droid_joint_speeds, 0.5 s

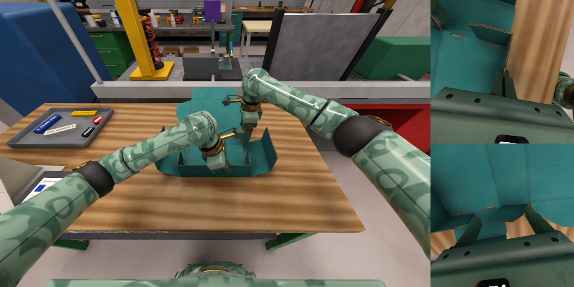R joints 83 18 -75 67 111 -115 -6, 587 -121 79, 1 0 -100, 100 1 1, 93. L joints 61 16 -64 103 96 -103 17, 423 -45 59, -1 -41 -91, -100 0 1, 3. Torso joints 323. Base. Head 0 48. Camera 150 0 497, 67 0 -75, 0 -100 0

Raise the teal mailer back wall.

[0.03, 0.25, -0.09, 0.61, 0.17, -0.06, 0.41, 0.16, 0.00, 0.00, 0.00, 0.00, 0.00, 0.00, 0.00, 1.00, 0.000, 0.000, 0.000, 0.000, 0.00, 0.00]
